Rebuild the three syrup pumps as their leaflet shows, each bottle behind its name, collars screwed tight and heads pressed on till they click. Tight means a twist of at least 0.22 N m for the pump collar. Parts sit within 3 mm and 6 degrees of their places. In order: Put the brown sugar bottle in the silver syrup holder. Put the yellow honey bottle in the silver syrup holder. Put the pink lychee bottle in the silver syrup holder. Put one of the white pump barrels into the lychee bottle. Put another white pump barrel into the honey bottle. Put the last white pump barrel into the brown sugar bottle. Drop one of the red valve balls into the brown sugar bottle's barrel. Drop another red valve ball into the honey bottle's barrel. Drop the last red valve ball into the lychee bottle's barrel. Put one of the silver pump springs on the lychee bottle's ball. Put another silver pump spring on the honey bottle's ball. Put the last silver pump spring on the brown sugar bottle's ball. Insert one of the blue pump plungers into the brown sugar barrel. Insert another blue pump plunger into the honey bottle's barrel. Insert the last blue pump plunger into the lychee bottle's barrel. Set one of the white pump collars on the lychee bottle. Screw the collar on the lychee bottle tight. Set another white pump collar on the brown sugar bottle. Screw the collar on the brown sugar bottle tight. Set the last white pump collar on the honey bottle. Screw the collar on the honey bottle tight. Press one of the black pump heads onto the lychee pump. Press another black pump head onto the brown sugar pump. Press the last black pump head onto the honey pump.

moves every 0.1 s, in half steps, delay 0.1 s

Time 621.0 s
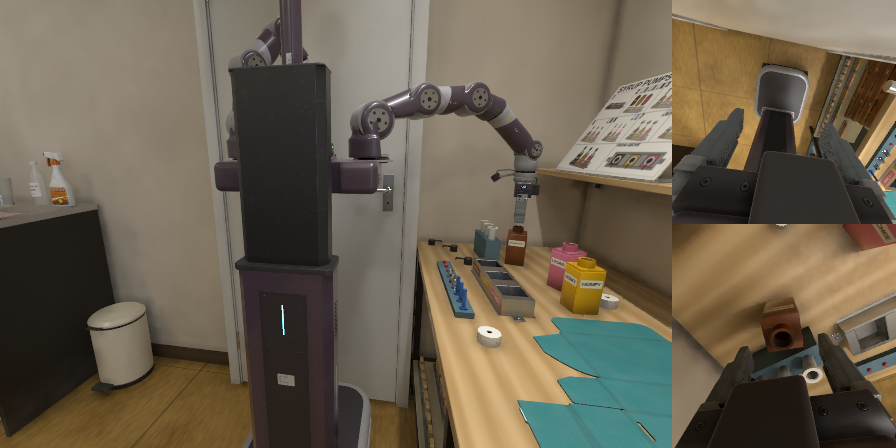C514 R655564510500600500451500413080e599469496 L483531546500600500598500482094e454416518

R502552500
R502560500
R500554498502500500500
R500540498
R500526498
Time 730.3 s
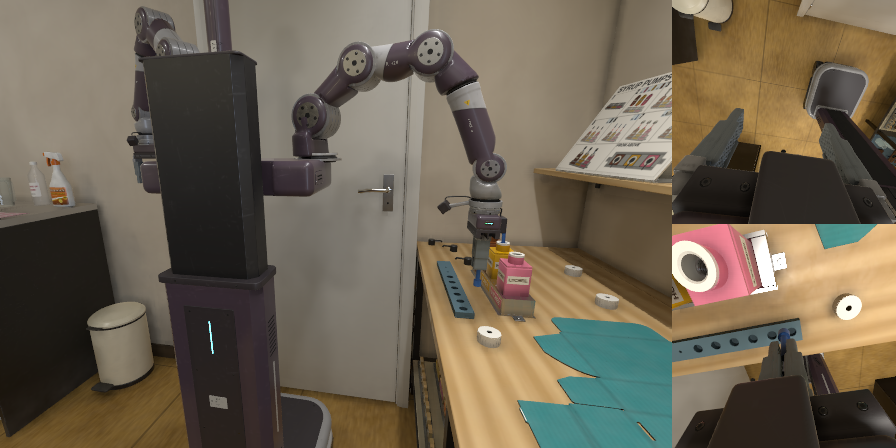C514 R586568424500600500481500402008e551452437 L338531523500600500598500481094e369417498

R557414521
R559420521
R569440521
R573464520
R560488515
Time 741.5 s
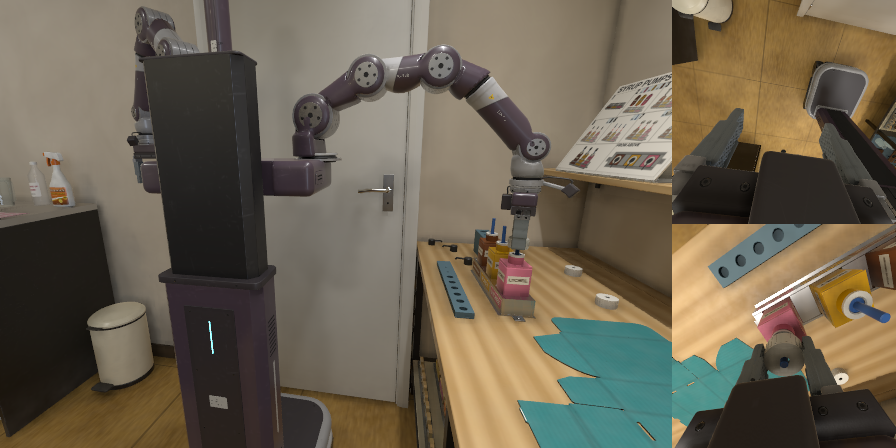C514 R610562431500600500548500588043e559460443 L338531523500600500598500481094e369417498

hold
R498498498
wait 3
R498512500
R498528500
R498532500
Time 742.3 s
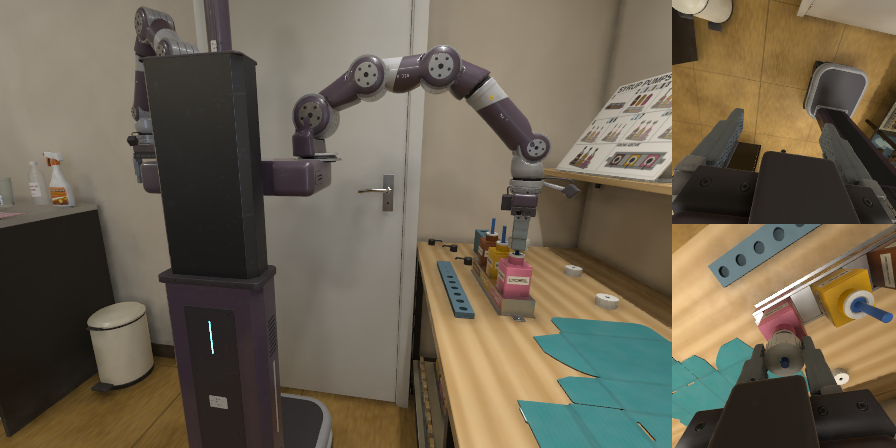C514 R610564431500600500548500588043e559462443 L338531523500600500598500481094e369417498

R498524502
R498512502
R498502500500508498500
R498500500500546498500
R498500500500586500500
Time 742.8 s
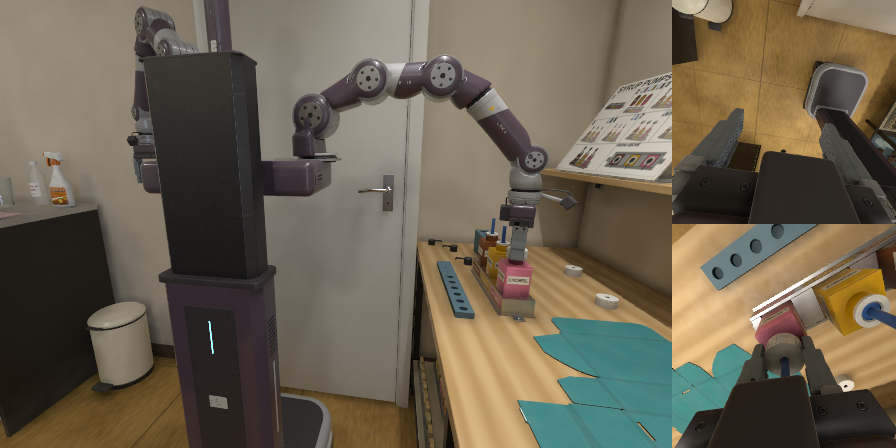C514 R610569431500600500554500584043e560465443 L338531523500600500598500481094e369417498

R500500502500604500500
R500500502500606500500
R500500502500606500500
R500500502502606500500
R500500502502606500500
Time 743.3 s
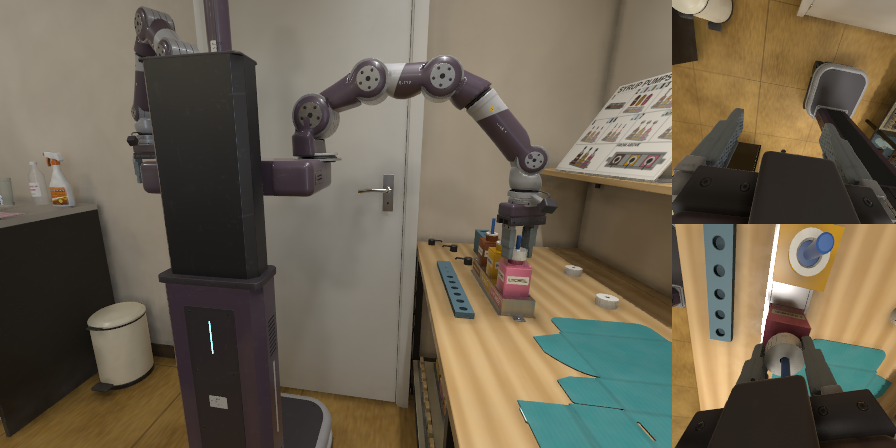C514 R610569431500600500600500500043e560465443 L338531523500600500598500481094e369417498

R500500502500608500500
R498500502500608500500
R498500502500606500500
R498500502502606500500
R498500502502608500500
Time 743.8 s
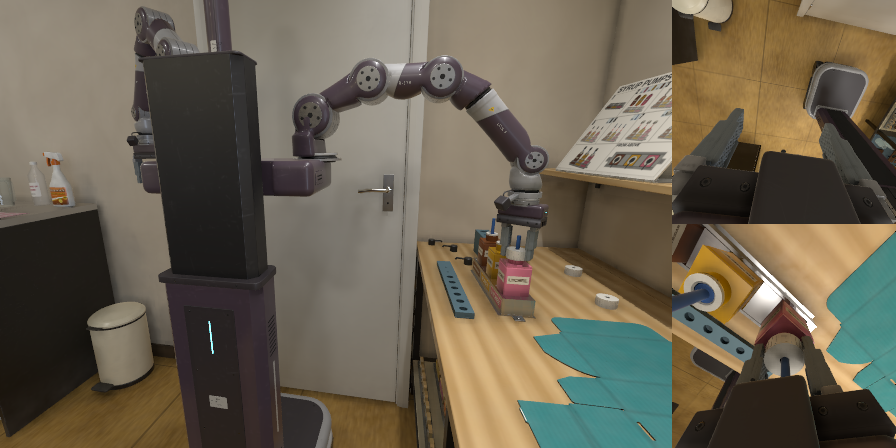C514 R610569431500600500541500409043e560465443 L338531523500600500598500481094e369417498

R498500502500606500500
R498500502500600500500
R498502502502560500500
R498500502502520500500
hold
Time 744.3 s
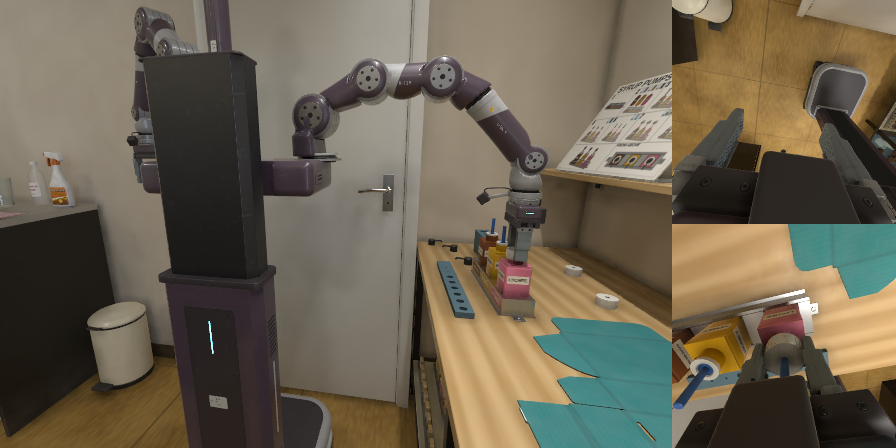C514 R610569431500600500475500403043e560465443 L338531523500600500598500481094e369417498

hold
R498500502500544500500
R496500503500590500500
R496502503502604500500
R498502502502606500500
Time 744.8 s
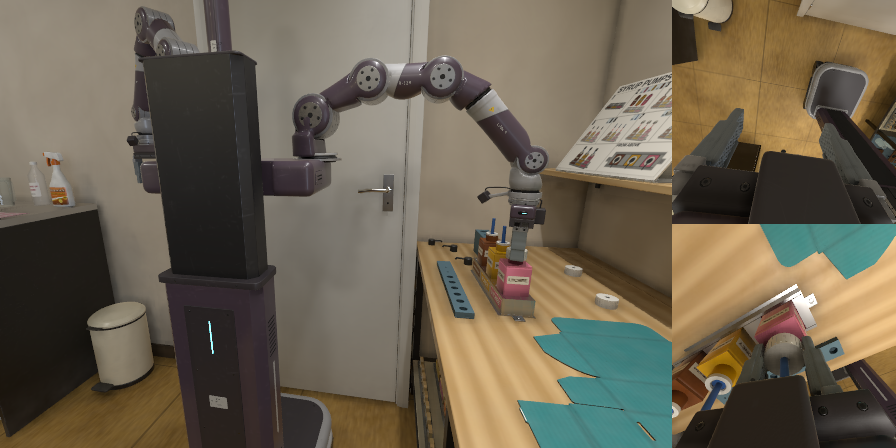C514 R610569431500600499428500431043e560465443 L338531523500600500598500481094e369417498

R498502502502608500500
R498500502500606500500
R498500502500606500500
R498500502502608500500
R498500502502608500500
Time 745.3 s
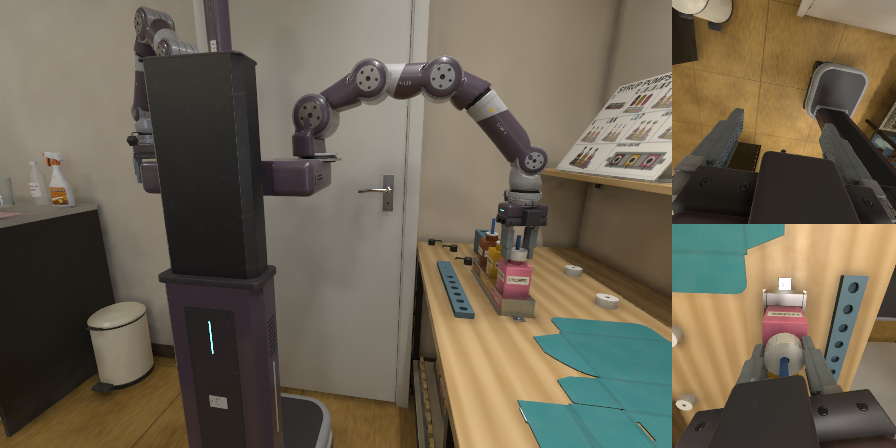C514 R610569431500600499401500517043e560465443 L338531523500600500598500481094e369417498

R498500502500608500500
R498500502500606500500
R498500502500606500500
R500500502500608500500
R500500502502600500514
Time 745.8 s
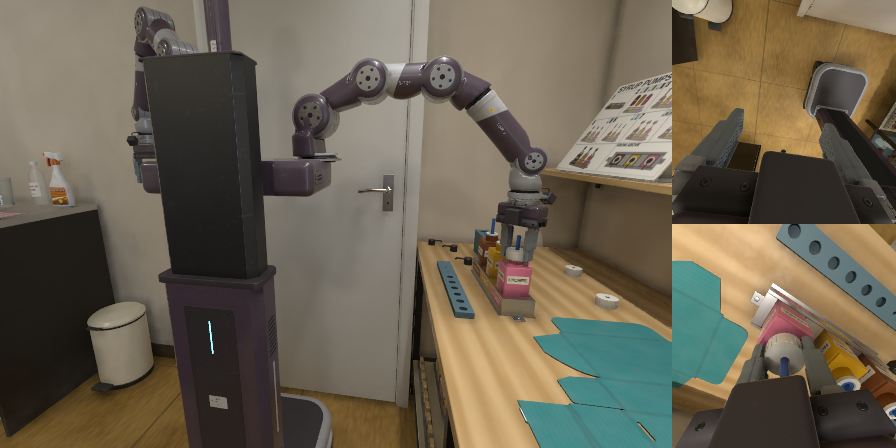C514 R610569431500600499465500594043e560465443 L338531523500600500598500481094e369417498

R498500502502560500512
R498500502500520500500
hold
R500498500500492500500
R498498500500452500500
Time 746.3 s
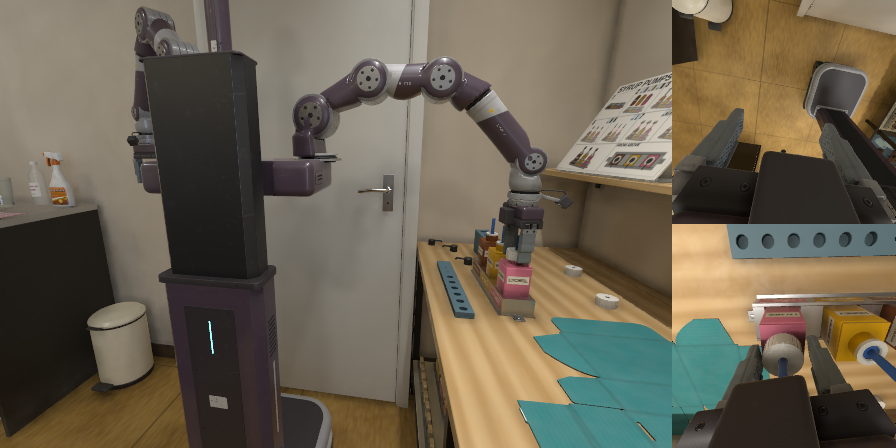C514 R610570431500600500501500600055e560466443 L338531523500600500598500481094e369417498

R498498500500412500500
R498498500500396500500
R500498500500394500500
R500498500500390500500
R498498500500392500500
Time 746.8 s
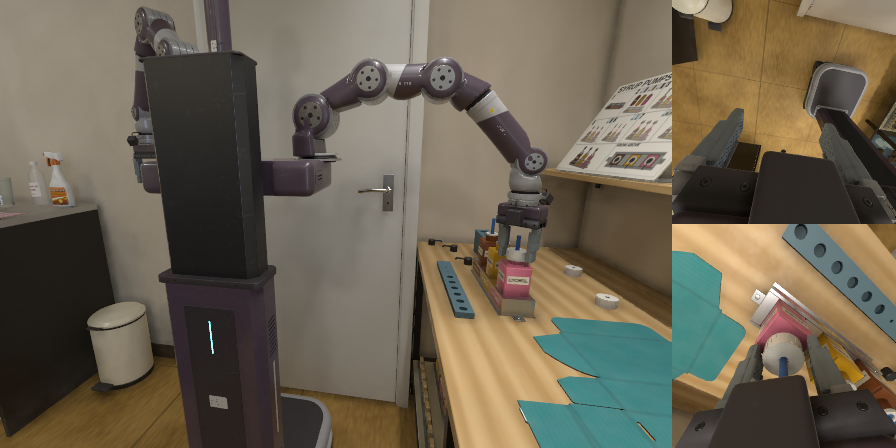C514 R610570431500600499424500565055e560466443 L338531523500600500598500481094e369417498

R498498500502394500500
R498498500502392500500
R498498500500392500500
R498498500500392500500
R498498500500392500500
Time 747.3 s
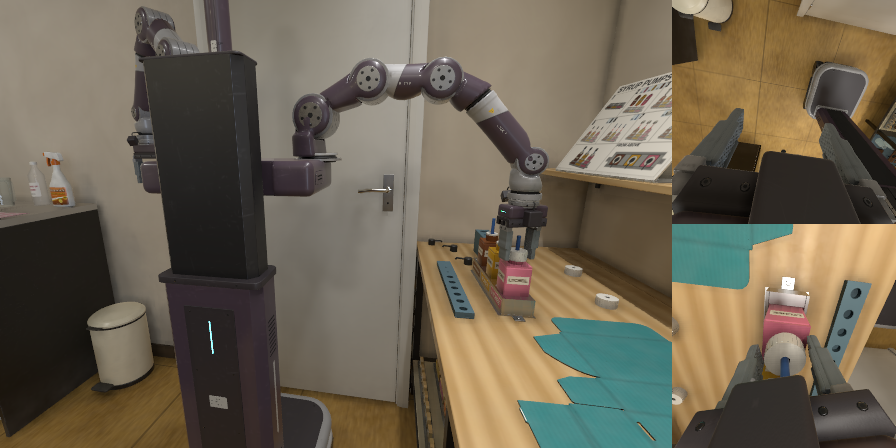C514 R610570431500600500405500468055e560466443 L338531523500600500598500481094e369417498

R498498500500392500500
R498498500500392500500
R498498500500392500500
R498498500500392500500
R498498500500392500500
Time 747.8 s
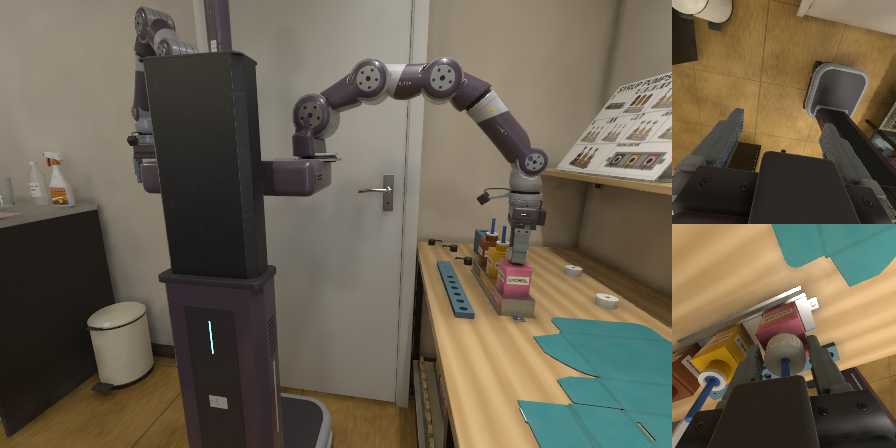C514 R610570431500600500481500402055e560466443 L338531523500600500598500481094e369417498

R498498500500392500500
R498498500500392498500
R498498500500392498500
R498496502498392500500
R498496502498394500500e506494501 Le502500500
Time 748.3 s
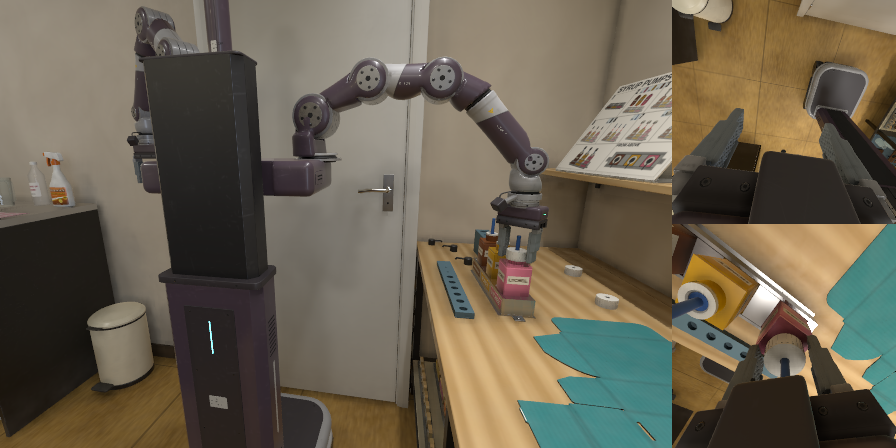C514 R610570431500600500575500434055e560466443 L338531523500600500598500481094e369417498

R498498500500392500500
R498500500500392500500
R498498500500394500500
R498498502500392500500
R498498502500392500500
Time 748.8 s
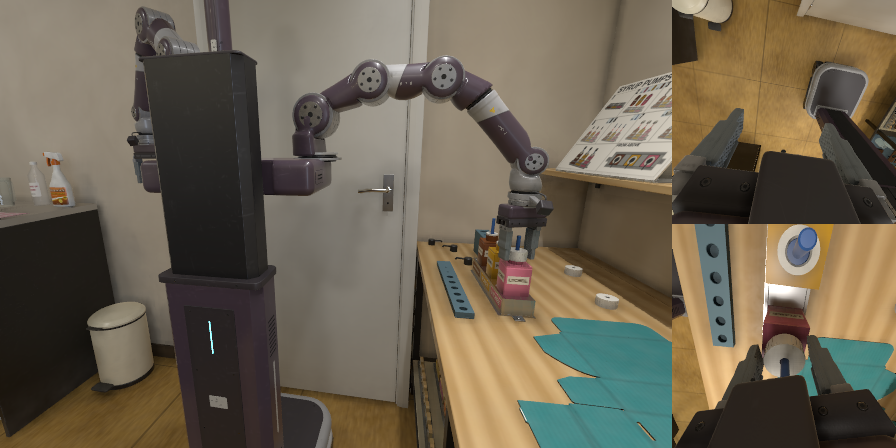C514 R610570431500600500595500532055e560465443 L338531523500600500598500481094e369417498

R498498500500392498500
R498498500500400498500
R498498500500438500500
hold
hold
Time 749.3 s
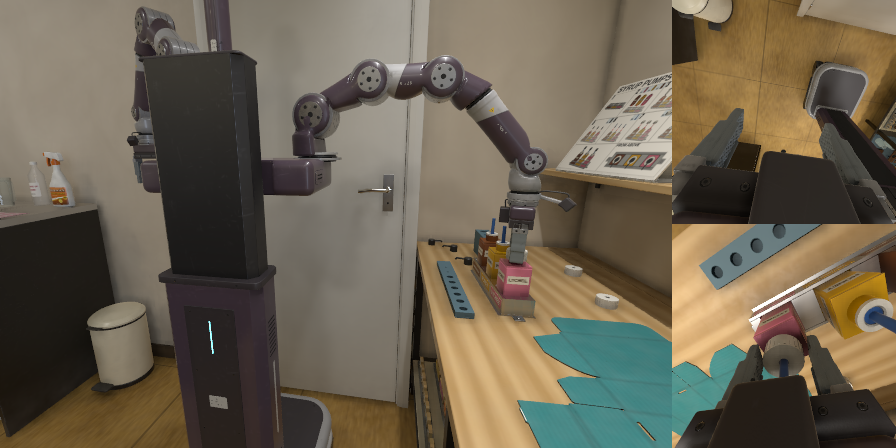C514 R610570431500600500543500590055e560465443 L338531523500600500598500481094e369417498

hold
R500496500500500500480
hold
hold
hold
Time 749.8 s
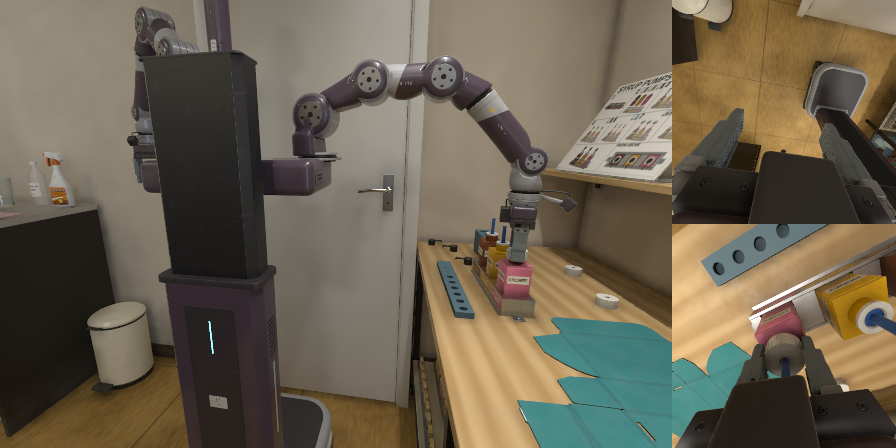C514 R610570431500600500543500590043e560465443 L338531523500600500598500481094e369417498

R498498502500526500500
R498500502500570500500
R498500500500598500500
R498500500500606500500
R498500500500606500500
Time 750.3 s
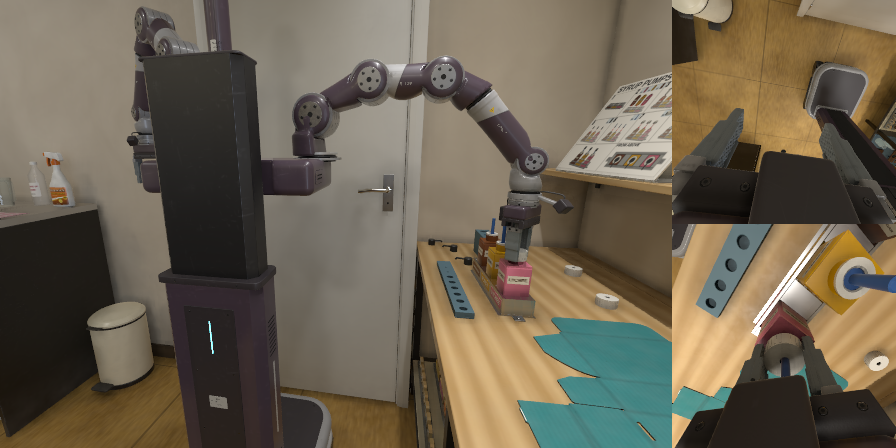C514 R610570431500600500590500545043e560465443 L338531523500600500598500481094e369417498

R498500500500608500500
R498500500500608500500
R498500502500608500500
R498500502500608500500
R498500502500608502500
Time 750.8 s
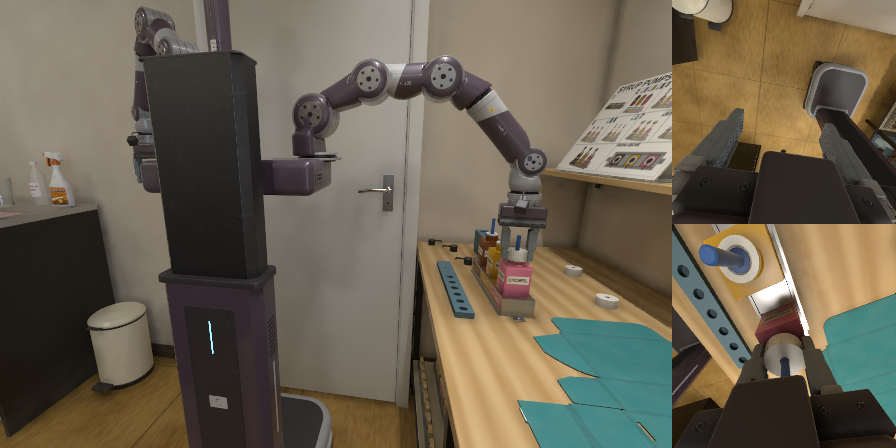C514 R610570431501600500584499445043e560465443 L338531523500600500598500481094e369417498

R498500502502610502500
R498500502502610500500
R496498503502606500500
R498498502502606500500
R498498502502584500500
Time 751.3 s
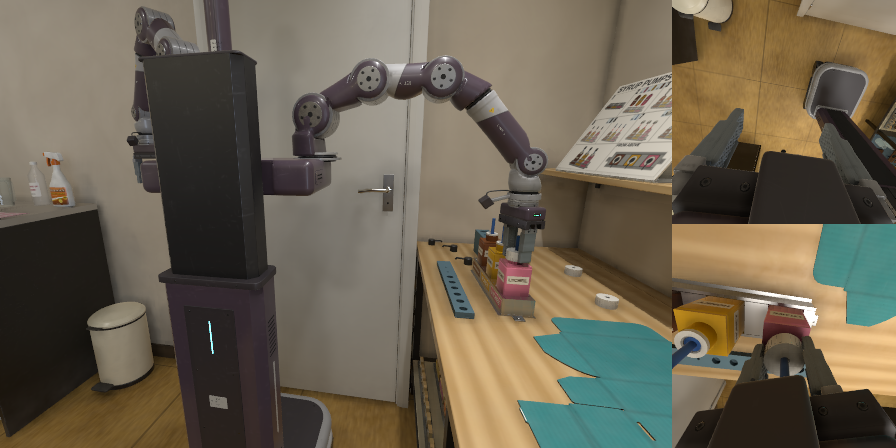C514 R610570431500600500494500400043e560465443 L338531523500600500598500481094e369417498

R498498502502538500500
hold
hold
R498498502502546500500
R498500502502594500500
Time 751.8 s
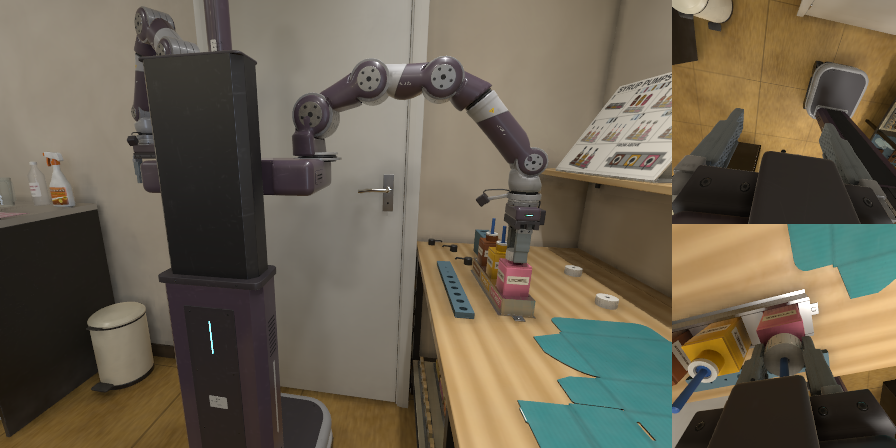C514 R610570431500600499463500407043e560465443 L338531523500600500598500481094e369417498

R498500502502606500500
R498500502502606500500
R498498502502608500500
R498498502502608500500
R500500502500610498500
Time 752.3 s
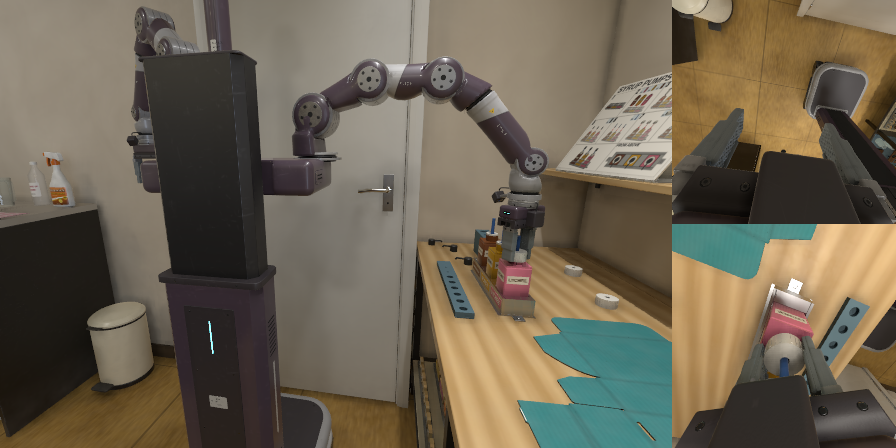C514 R610570431500600500401500484043e560466443 L338531523500600500598500481094e369417498

R500500502500608498500
R500500502500606498500
R500500502500608498500
R500500502500608498500
R500500502500606498500
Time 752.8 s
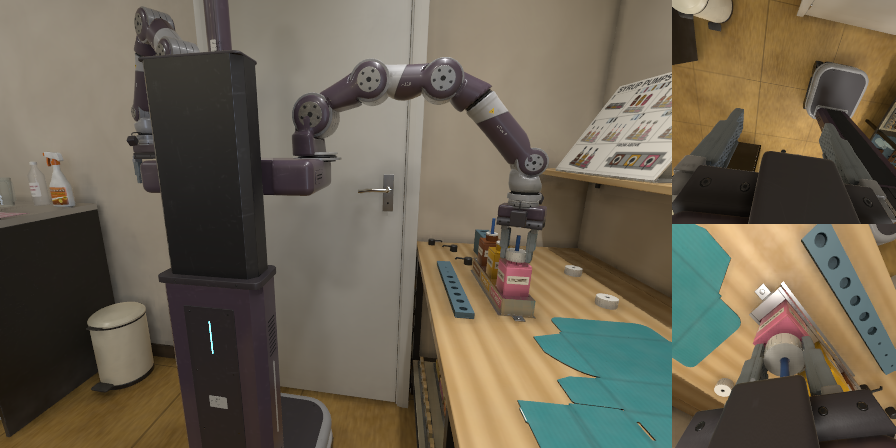C514 R610570431500600500437500578043e560466443 L338531523500600500598500481094e369417498

R500500500500608498500
R500498500500600500514
R500498500500562500512
R498498502500520498500
hold
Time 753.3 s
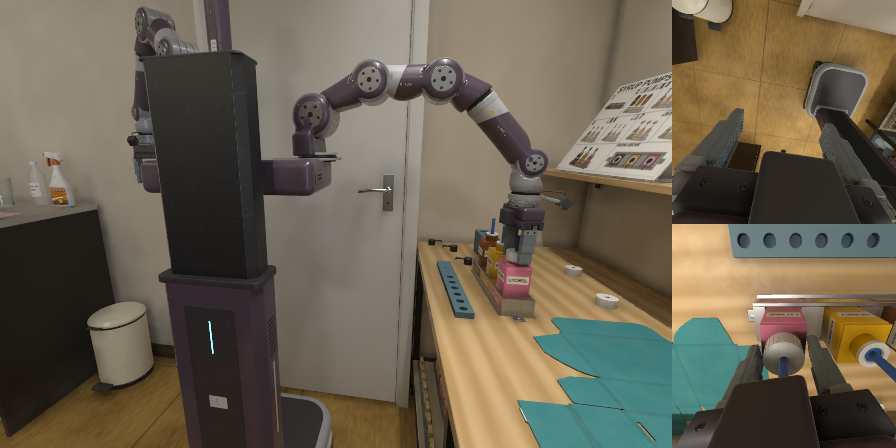C514 R610571431500600500502500600055e560466443 L338531523500600500598500481094e369417498

R498498500500492500500
R498498500500454500500
R498498500500412500500
R498498500500394500500
R498498498500392500500
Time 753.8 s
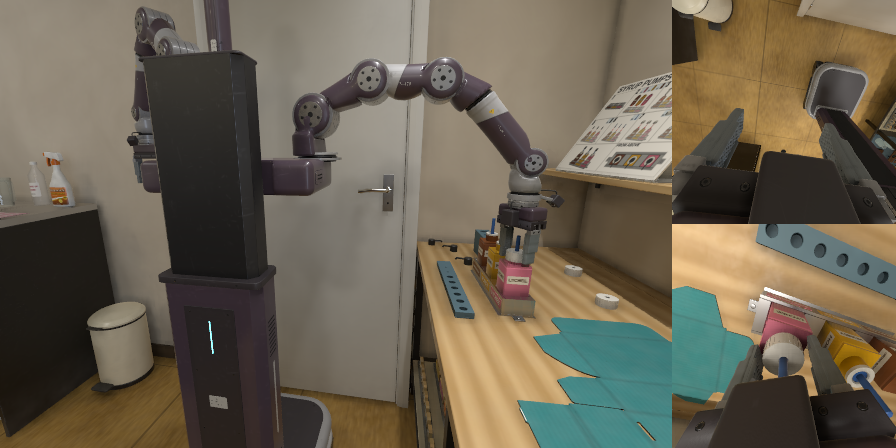C514 R610571431500600500440500580055e560466443 L338531523500600500598500481094e369417498

R498498500500392500500
R498498500500392500500
R498498500500392500500
R498498500500392500500
R498498502500394500500
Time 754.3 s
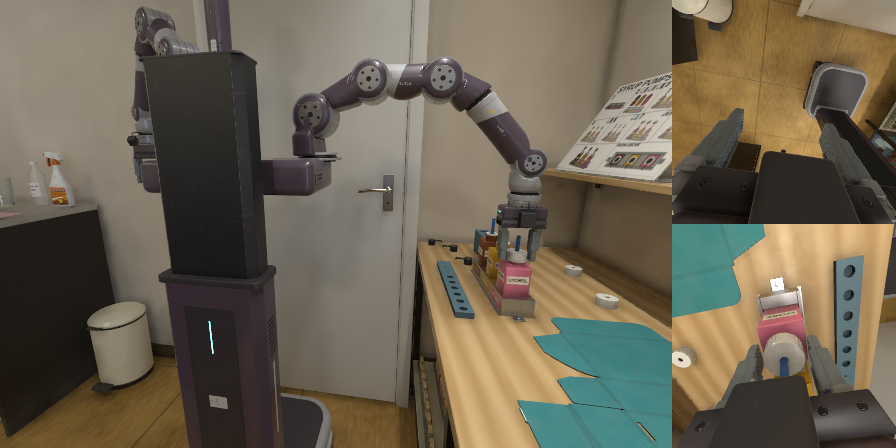C514 R610571431500600500400500498055e560466443 L338531523500600500598500481094e369417498

R500498502500394500500
R500498500500390500500
R498498500500392500500
R498498500500392500500
R498498500500392500500
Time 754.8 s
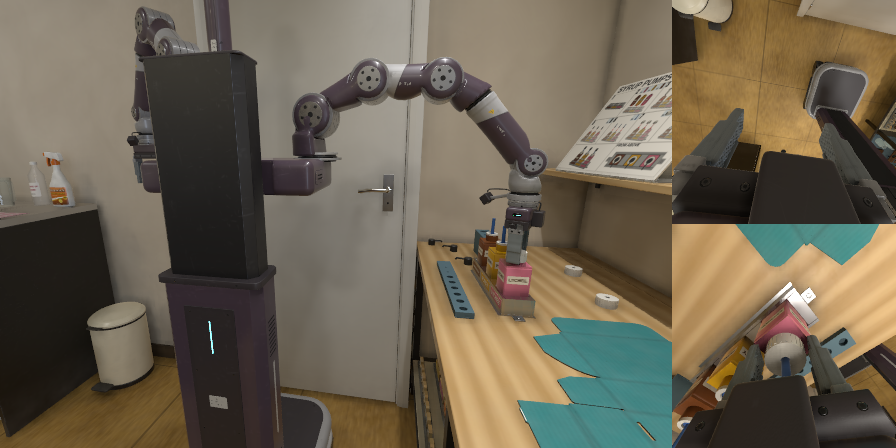C514 R610571431500600500451500413055e560466443 L338531523500600500598500481094e369417498

R498498500500392500500
R498498500500392500500
R498498500500392500500
R498498500498392500500
R498498500498394500500
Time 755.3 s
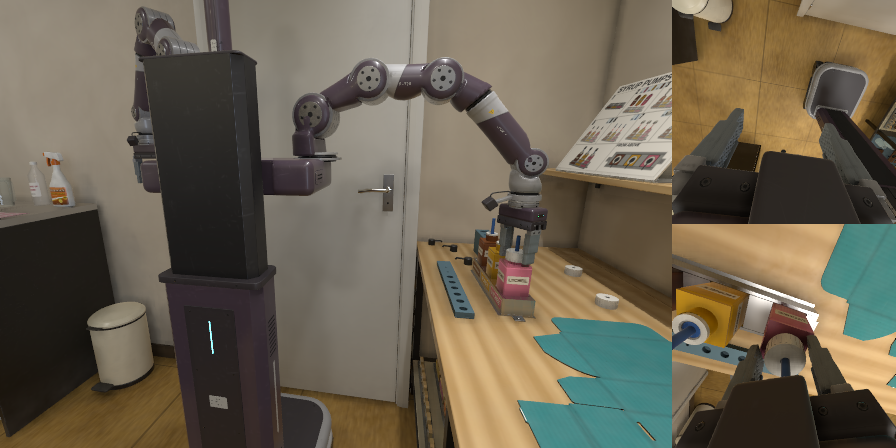C514 R610571431500600500551500414055e560466443 L338531523500600500598500481094e369417498

R498498500500392500500
R500498500500392500500
R500498500500392500500
R498498502500392500500
R498498502500394500500
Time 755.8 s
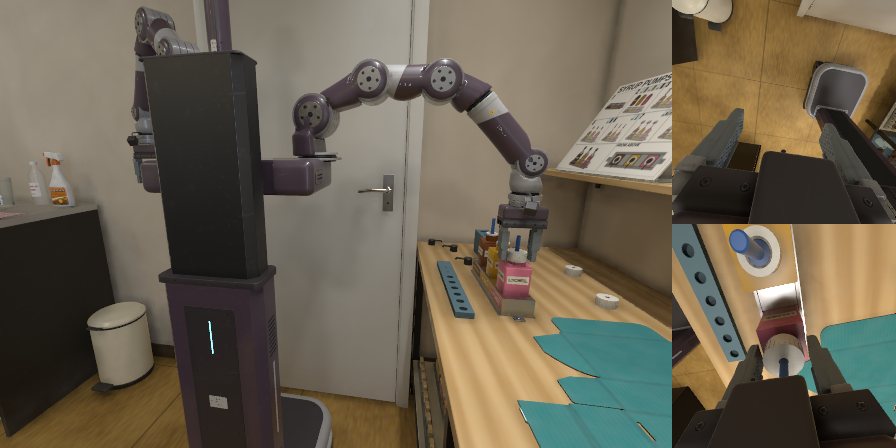C514 R610571431500600500600500502055e560466443 L338531523500600500598500481094e369417498

R498498500500394498500
R498498500500392498500
R498498500500392500500
R498498500500400500500
R498498500500438500500
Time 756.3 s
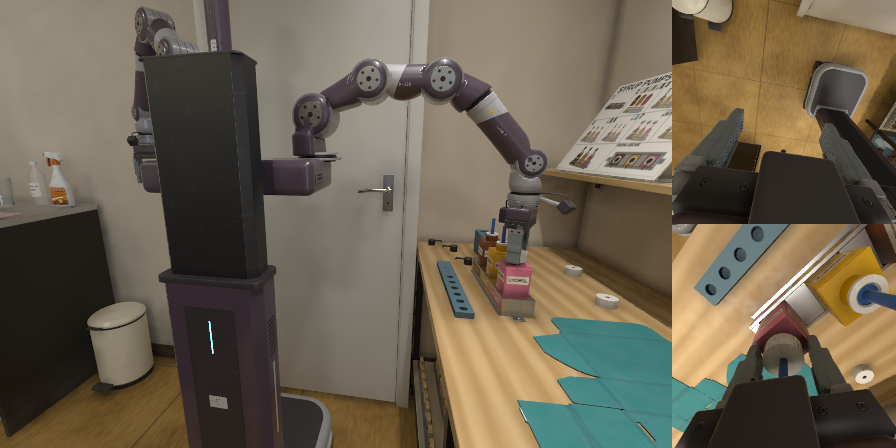C514 R610571431500600500551500586055e560466443 L338531523500600500598500481094e369417498

R498498500500480500500
hold
hold
R498498500500500500480
hold
hold
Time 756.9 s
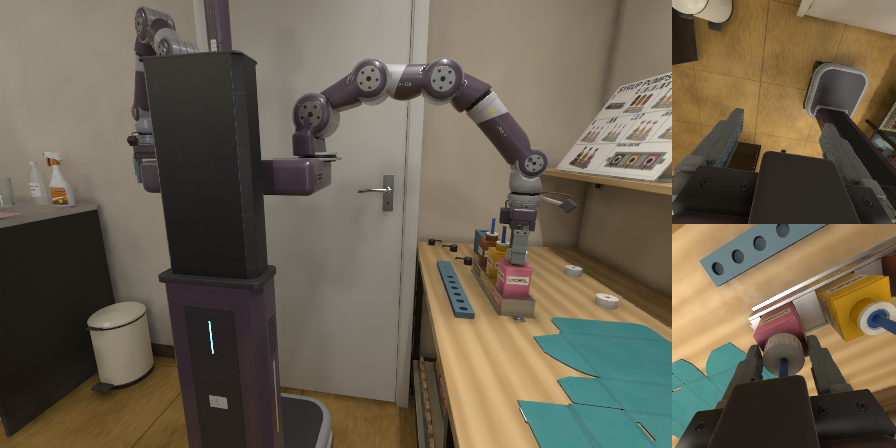C514 R610571431500600500543500590043e560466443 L338531523500600500598500481094e369417498

hold
R498498502500526500500
R498498502500570500500
R498498500500598500500
R498498500500606500500
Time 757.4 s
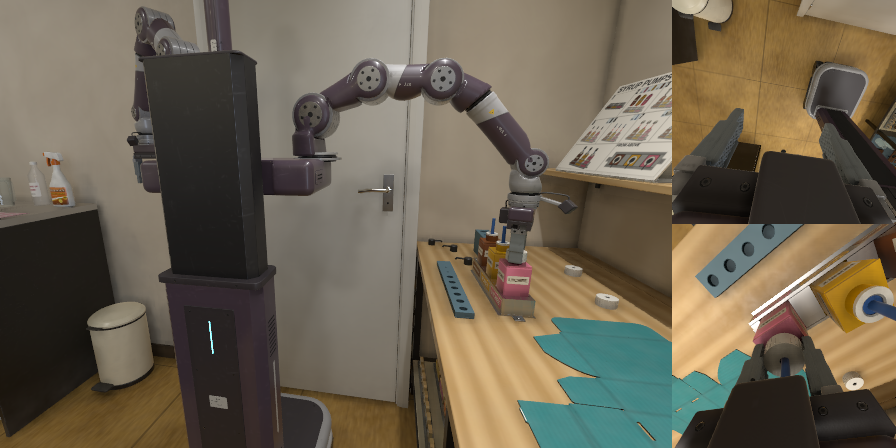C514 R610571431500600500572500570043e560466443 L338531523500600500598500481094e369417498

R498498500500608500500
R500498502500608500500
R498498502500608500500
R498498502500606500500
R498498502500608500500
